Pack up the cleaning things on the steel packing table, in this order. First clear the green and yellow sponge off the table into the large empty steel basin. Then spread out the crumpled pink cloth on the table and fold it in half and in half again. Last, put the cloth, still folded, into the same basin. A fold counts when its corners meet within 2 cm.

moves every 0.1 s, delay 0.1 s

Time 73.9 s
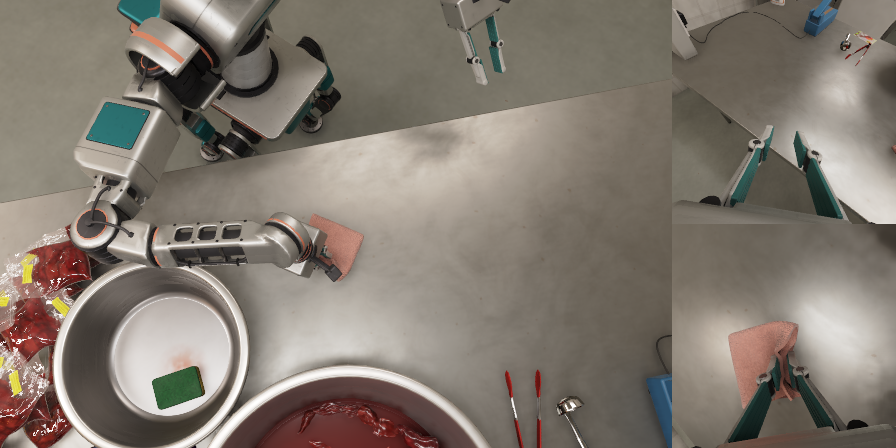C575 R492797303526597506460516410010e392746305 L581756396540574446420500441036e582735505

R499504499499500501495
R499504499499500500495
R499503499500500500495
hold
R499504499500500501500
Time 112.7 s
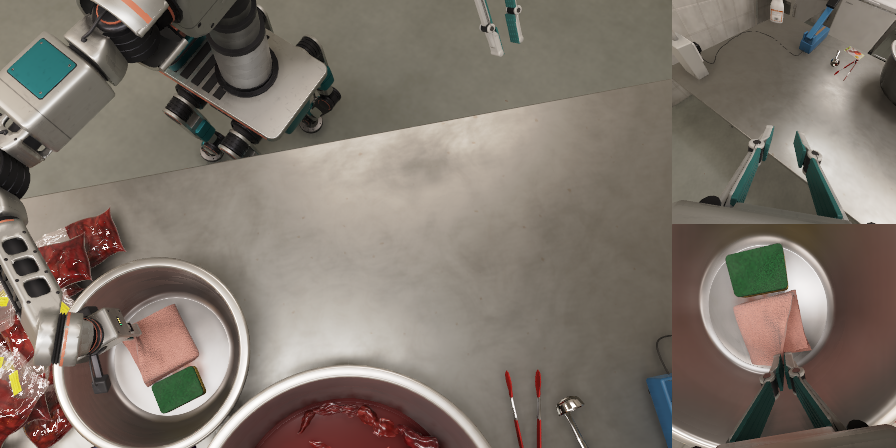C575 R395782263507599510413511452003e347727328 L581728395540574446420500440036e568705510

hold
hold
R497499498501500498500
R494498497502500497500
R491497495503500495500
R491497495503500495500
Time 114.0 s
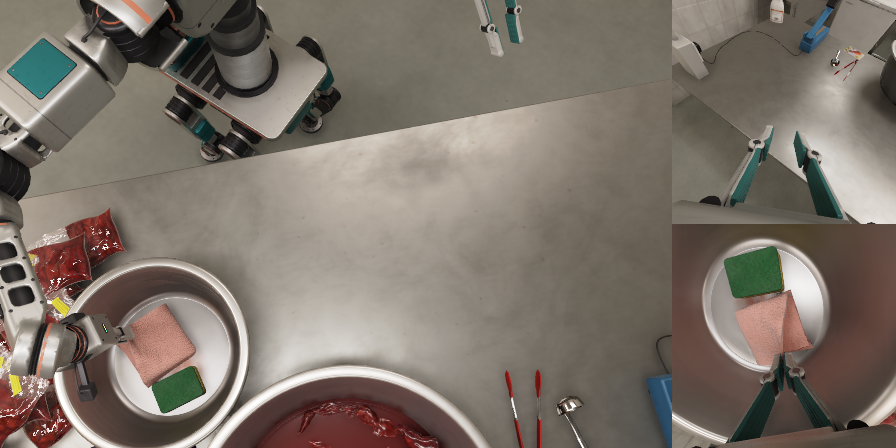C575 R392781261512598513414517452003e347727328 L581728396540574446420500440036e568705510

R493502495500496500500
R493501494500496500500
R495501496500497500500
hold
hold
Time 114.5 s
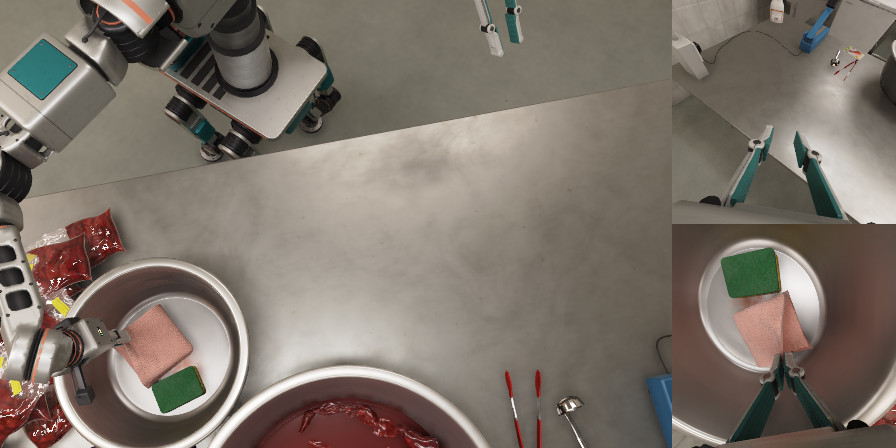C575 R389781259512598514416517448003e349727327 L581728395540574446420500440036e568705510

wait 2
R498505497501498500500
R496510495503497501500
R494515494504496502500
R494517493505496502500
R494518494505496503500
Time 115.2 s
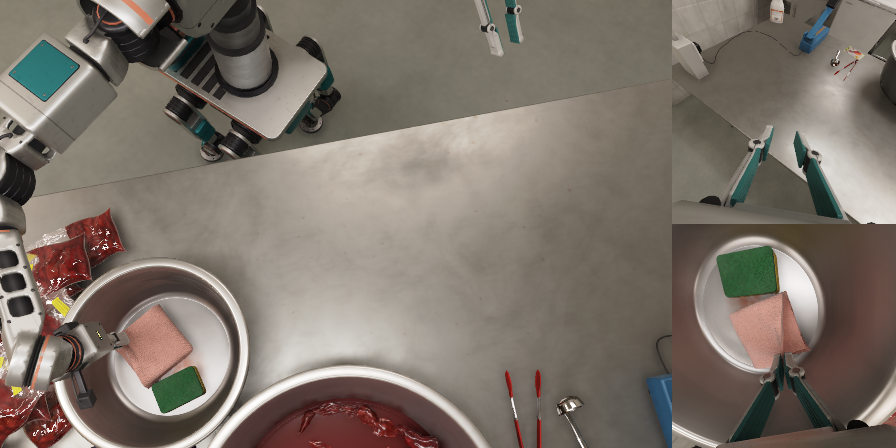C575 R388785258510598518418518446003e352727325 L581728395540574446420500440036e568705510

R495517494505496503500
R496518495504496503500
R497518495504496503500
R498513497503497502500
hold
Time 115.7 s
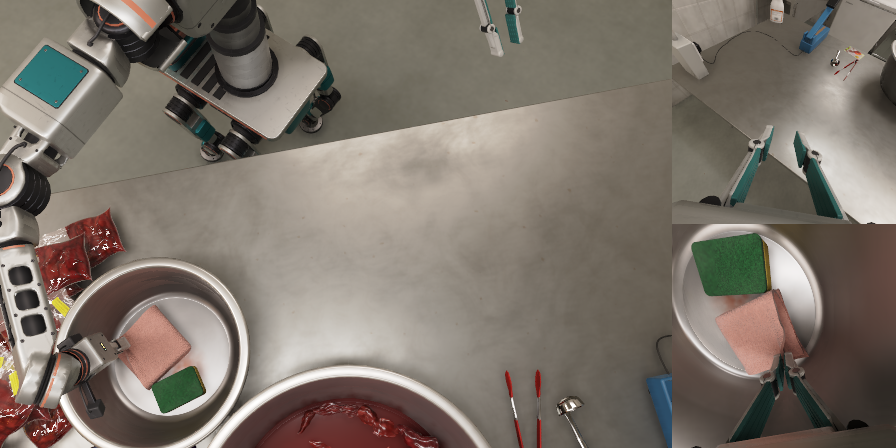C575 R386791256506597524420519443003e359728321 L581728396540574446420500440036e568705510

hold
hold
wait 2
R498500498500497502500
R497499496500496504500
hold
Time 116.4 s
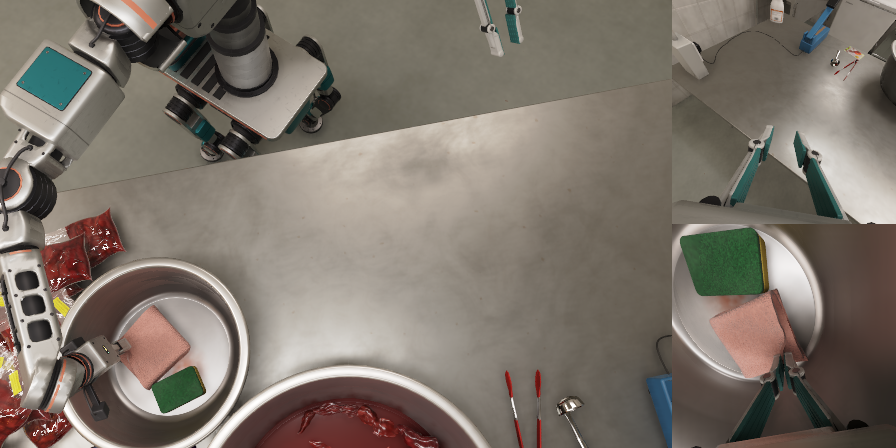C575 R386792255504597525421518442003e361728320 L581728396540574446420500440036e568705510

R498500497499497503500
R499500499
hold
R500500500500500500500
hold
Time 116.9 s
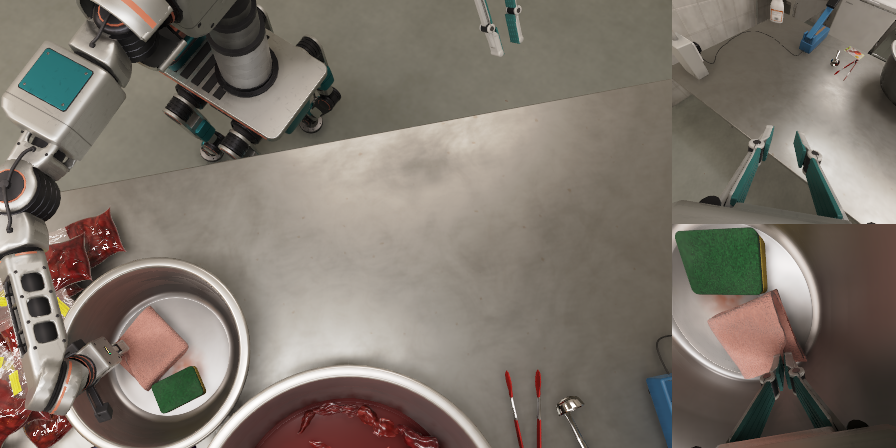C575 R385792254500597525422515439003e362728319 L581728395540574446420500440036e568705510

hold
R499499499
R498498499500500500510
R497496498
R497495498500500500516
R497494497
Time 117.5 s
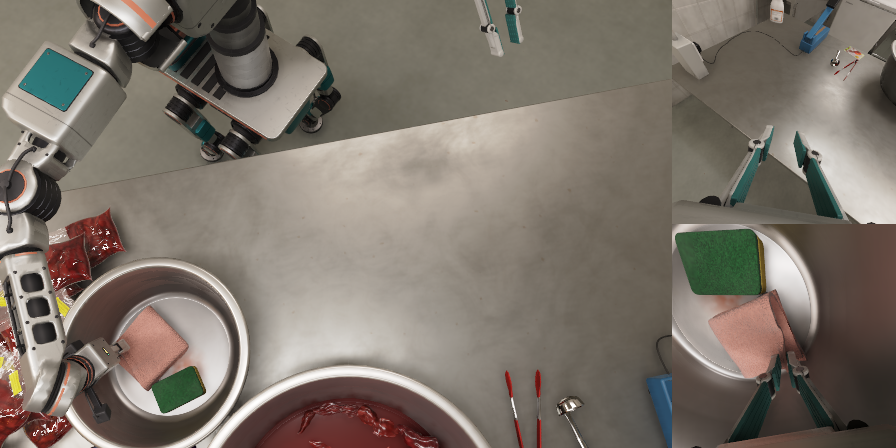C575 R385791254500597525422516439019e362728319 L581728396540574446420500440036e568705510

R497494497
R497492497
R497488497
R496481498
R497475500499500499512
